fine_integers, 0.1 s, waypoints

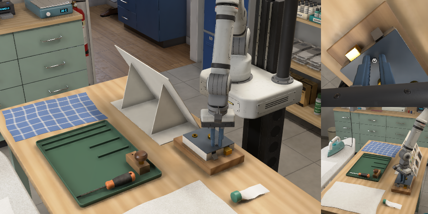R 383 296 80, 1 1 -100, 83 -55 0, 14. Base. Camera 1240 1314 933, -46 -75 -47, -84 54 -2
38346,29602,7954,-27621,-14821,-163,1389,0,0,0

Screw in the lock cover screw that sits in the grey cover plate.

38362,29608,8136,-23812,-20479,-131,1390,64,4,0
